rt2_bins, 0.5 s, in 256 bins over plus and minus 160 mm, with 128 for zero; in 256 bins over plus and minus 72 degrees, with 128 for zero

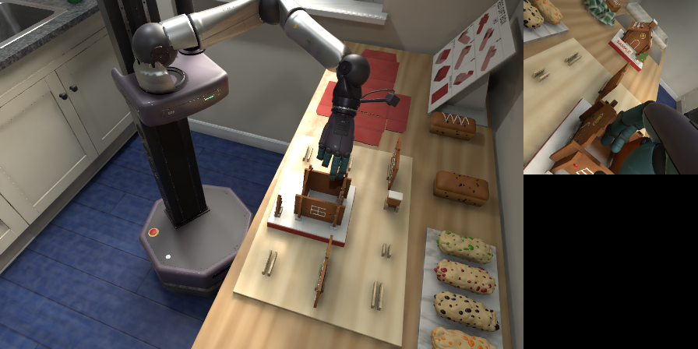R 558 221 981, -1 -8 -100, 65 -76 5, 29, tips 15 25 124, 24 68 125, 7 69 125, -10 41 66, -21 39 59. Base. Camera 930 -264 1612, -55 38 -74, 58 81 -1

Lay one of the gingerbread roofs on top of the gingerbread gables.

0 128 127 154 128 128 128 180 128 128 128 128 128 128 128 128 128 128 128 128 128 128 128 128 128 128
